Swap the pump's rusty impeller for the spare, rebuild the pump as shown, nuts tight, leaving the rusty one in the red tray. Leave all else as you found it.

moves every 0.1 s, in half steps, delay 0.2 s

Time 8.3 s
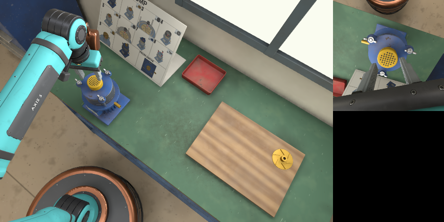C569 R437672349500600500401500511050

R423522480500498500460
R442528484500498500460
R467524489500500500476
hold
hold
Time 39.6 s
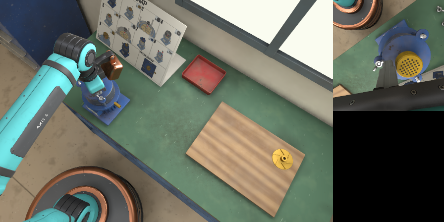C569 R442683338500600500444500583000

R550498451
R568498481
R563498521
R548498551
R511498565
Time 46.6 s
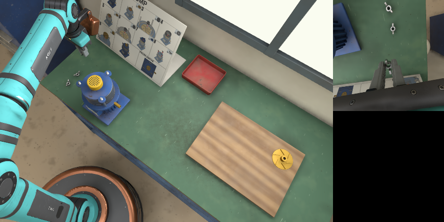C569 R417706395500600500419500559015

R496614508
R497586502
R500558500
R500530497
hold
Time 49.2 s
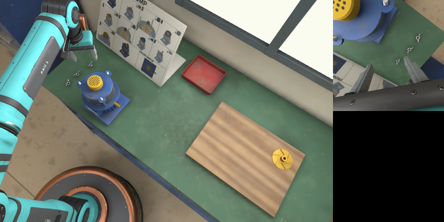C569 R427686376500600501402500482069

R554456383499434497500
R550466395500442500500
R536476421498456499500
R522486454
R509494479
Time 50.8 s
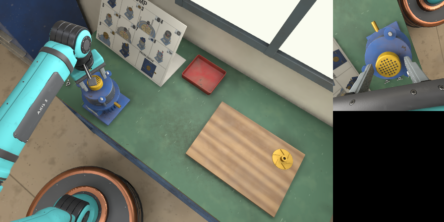C569 R439683349500600500424500435069

R500500497
R500498497500500500460
R500498497500500500460
R500498497500500500460
R498498499500500500490
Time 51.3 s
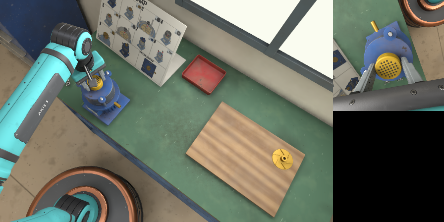C569 R439684349500600500424500435052

R498496499500500500490
R498490499500500500490
R500478497
R500460497
R500450497
R500456500
hold
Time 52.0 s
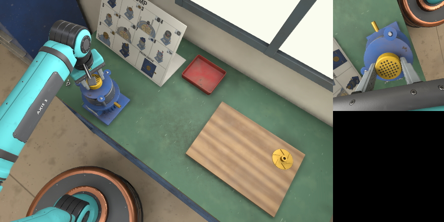C569 R439679349500600500424500435052

hold
R500494497
hold
hold
hold
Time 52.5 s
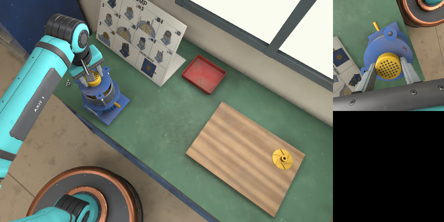C569 R440676349500600500424500435052

hold
R527482497500504500500
R558468494500508500500
R597470494500514500500
R624484492500516500500
R638506490500518500500
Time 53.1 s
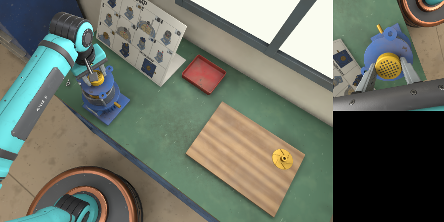C569 R447673349500600500422500437052

R643524491500518497500
R639544489500520497500
R633560490499520497500
R624578489500520500500
R613594491500518500500
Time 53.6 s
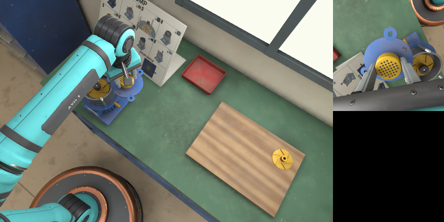C569 R472677347499600500415500447052

R596610493499518497500
R580622495499518497500
R561632495499518497500
R544636496501518498500
R528632497501516498500
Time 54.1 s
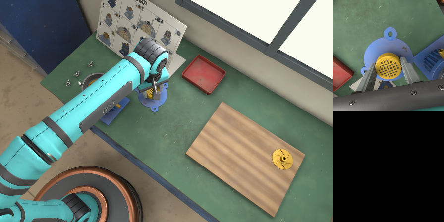C569 R493698346499600500409499459052

R512622496500514500500
R503596497
R499566497
R498534499
hold
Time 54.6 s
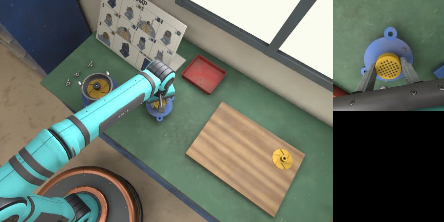C569 R498722346499600500405499468052

R498502499
hold
hold
R496498499500500500514
hold
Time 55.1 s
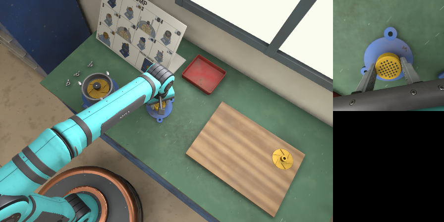C569 R498726346500600500405500468052

hold
hold
R499484497
R499456497
R496422499500502500500
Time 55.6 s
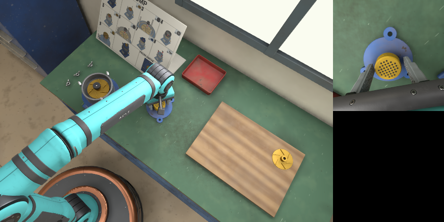C569 R497725346500600500405500468066

R487390500500504500500
R472372501500506500500
R453366501500508500500
R432374501500508500473
R411388504500508500500
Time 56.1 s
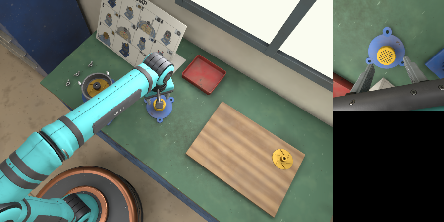C569 R495708346500600500405500470066

R393404504500506500500
R378420505500506500500
R368436505500508500500
R362452506500508500500
R356466506500508502500
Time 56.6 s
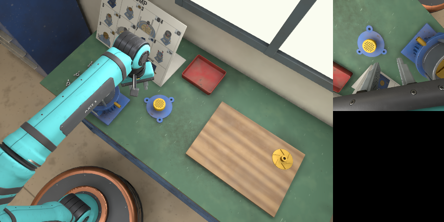C569 R474686347500600500403500475039

R355476506501506502500
R363484505501506502500
R380490504502506502500
R409496503
R447498501
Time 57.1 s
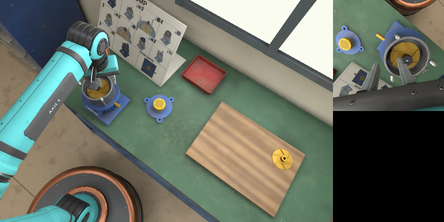C569 R446681349500600500402500480039

hold
R492498498500500500500
hold
hold
R500518498
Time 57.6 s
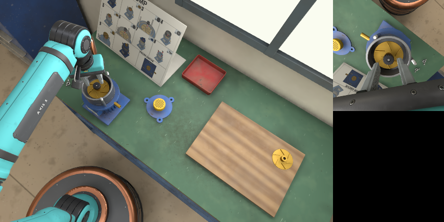C569 R439681349500600500402500481039

R500536498
R500544500
R498538498
R498522500
R498512498
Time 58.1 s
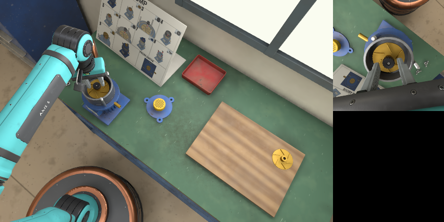C569 R440687349500600500402500481039

hold
hold
hold
R500498498500500500462
hold
hold
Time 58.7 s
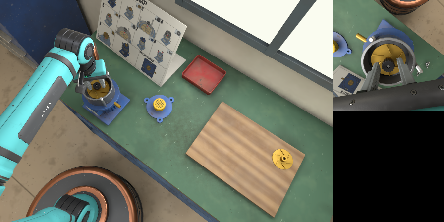C569 R439689349500600500402500481039

hold
R498498498500476500500
R498498498500432500500
R498498498500390500500
R499498497500366500500
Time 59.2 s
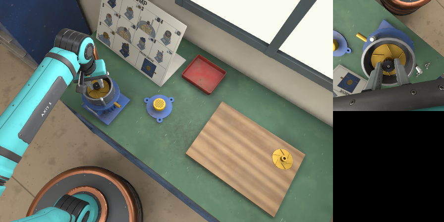C569 R439689349500600500405500469027

R499498497500356500500
R498498499500354500500
R499498498500376500500
R499498498500420500500
R499498498500462500514
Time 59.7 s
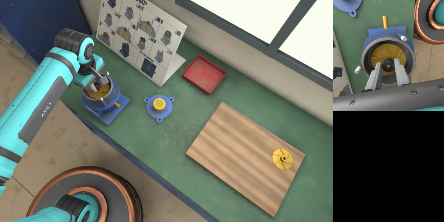C569 R440689349500600500462500408027

R500498498500488500509
hold
hold
R486496500
R462496503
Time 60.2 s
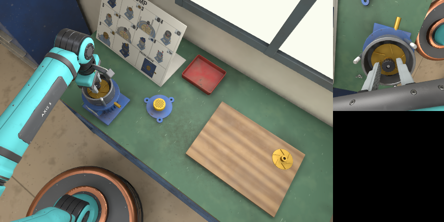C569 R440689349500600500486500401036

R452494505
R460496504
R476496501
R490498499
hold
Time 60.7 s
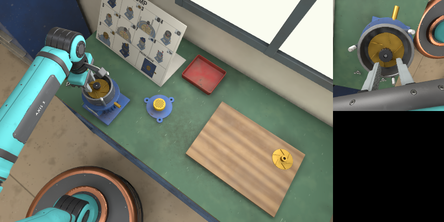C569 R433689350500600500486500401036

hold
R500498498500500500465
hold
hold
hold
hold
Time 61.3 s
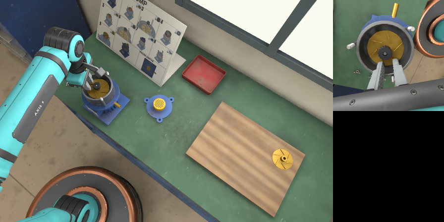C569 R433689350500600500486500401000

hold
R502498498
R508498497
R509498491
R505498479
R506498469
R511498464
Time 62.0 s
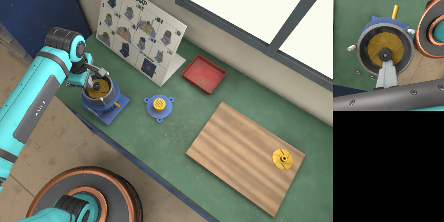C569 R434689349500600500486500401000

R520498469
R533498475
R540498486
R543498492
R540498498
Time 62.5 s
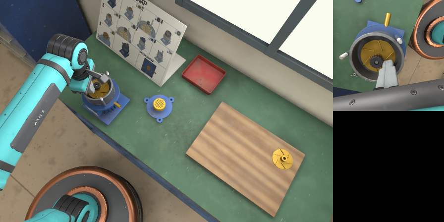C569 R436689344500600500486500401000

R537498507
R531498520
R523498531
R511498537
R506498540
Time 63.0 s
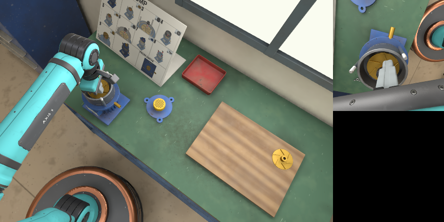C569 R444688345500600499486499401000

R497498537
R489498534
R478498527
R467498521
R459498512
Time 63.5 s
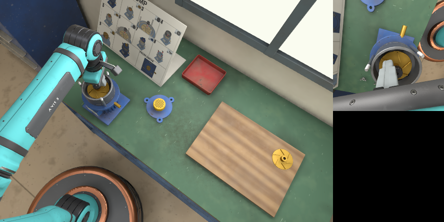C569 R445688352500600500486500401000

R456500504
R457500496
R460500488
R467500482
hold
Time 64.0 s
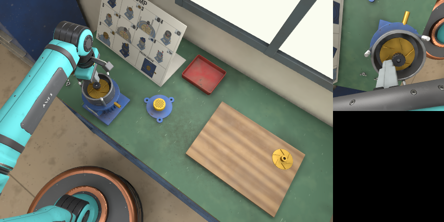C569 R437688355501600500486500401000

hold
hold
hold
R498498484
R496498472
R495498462
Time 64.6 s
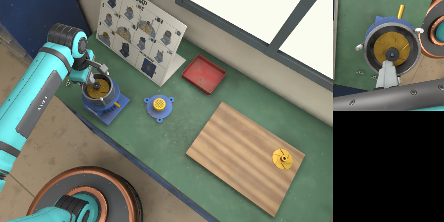C569 R434689353500600500486500401000

R496498458
R506498459
R515498463
R526496472
R536498481
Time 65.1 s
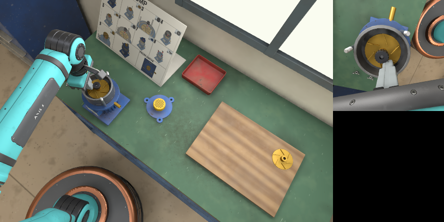C569 R434689347500600500486500401000

R541498490
R542498496
R539498504
R536498513
R528498524
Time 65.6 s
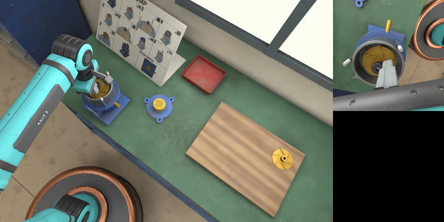C569 R440688343500600500486500401000

R517498534
R508498539
R501498538
R493498537
R483498533
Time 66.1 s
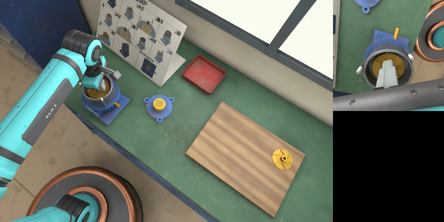C569 R445688348500600499486499401000

R471498524
R462498516
R456498506
R458498500
R460498492
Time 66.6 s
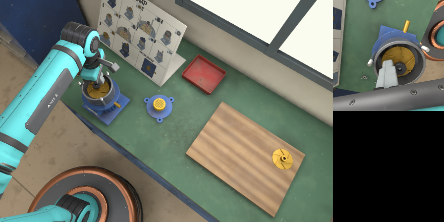C569 R442688355501600500486500401000

R463498483
R471498470
R482498462
R490498457
R496500458
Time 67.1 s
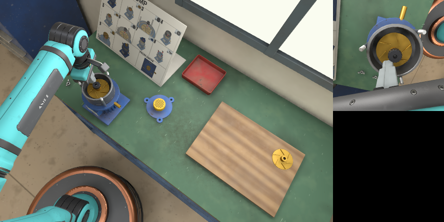C569 R434688353500600500486500401000

R504498461
R515498465
R526498472
R536498481
R539498490
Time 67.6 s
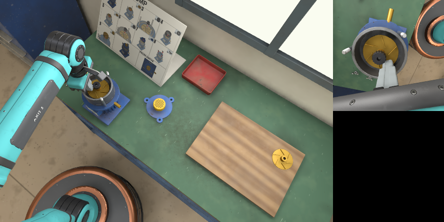C569 R434688346500600500486500401000

R540498496
R537498503
R534498511
R526498525
R516498530
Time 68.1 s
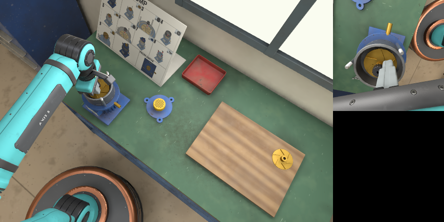C569 R442688343500600500486500401000

R512498525
R514498512502500500536
hold
hold
R502496498500500500500
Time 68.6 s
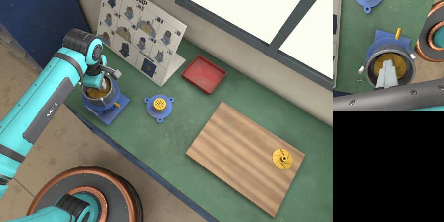C569 R446688348500600500486500401011

R498498498
R484496500
R468496503
R458496504
R460496504
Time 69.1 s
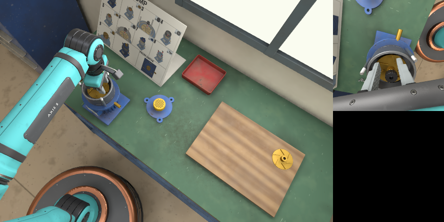C569 R445688348500600500486500401036

R472498502
hold
hold
hold
hold
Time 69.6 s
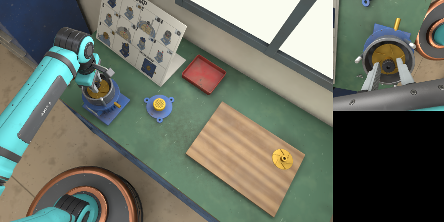C569 R440688349500600500486500401036

R500498498500500500464
hold
hold
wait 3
R498496498500476500500
R498496498500432500500
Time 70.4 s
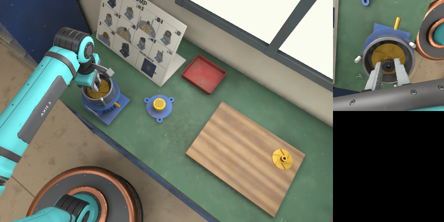C569 R440688349500600500486500401027

R498492498500414500500
R498484498500434500500
R498470498
R498454498
R499454498
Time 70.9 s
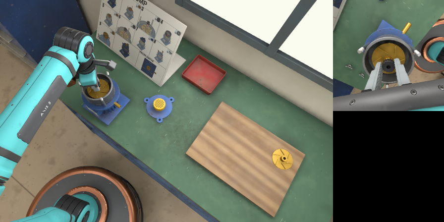C569 R439687349500600500524500403027

R501466498
hold
hold
hold
hold
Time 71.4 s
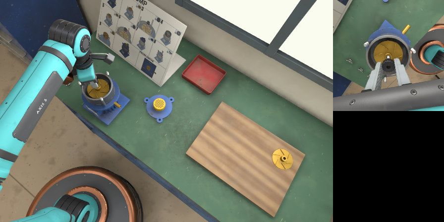C569 R439680349500600500526500403027

R479504523500510500500
R458510549500520500500
R434520578500532500500
R421526595502540500500
R415534603502546500500
R411538604502546502500
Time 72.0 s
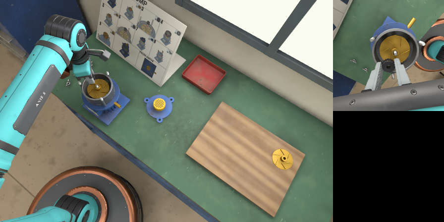C569 R435682355500600499517499402027

R412544604502546502500
R414550603502546502500
R416558601502548502500
R419568596502548500500
R425580589500548500500
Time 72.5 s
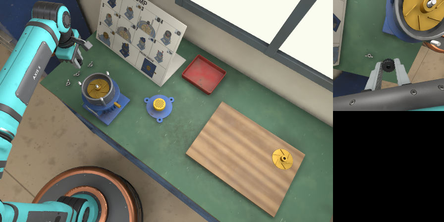C569 R416691378500600500483500402027

R432592582501548502500
R444606569501548502500
R456616554503546501500
R469618536503540501500
R484612519503532501500
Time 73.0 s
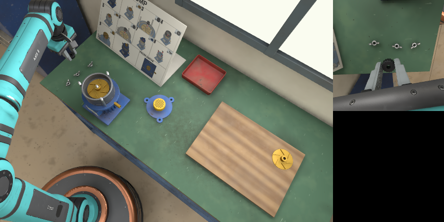C569 R402709396500600499451499413027

R493588507501520502500
R498562501
R499532498500504500500
hold
hold
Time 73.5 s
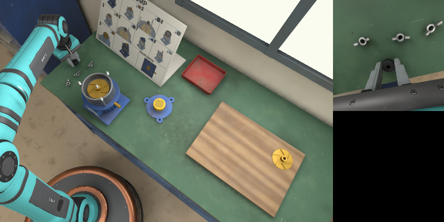C569 R399728399500600500437500422027

hold
hold
hold
R502498499
R504498499
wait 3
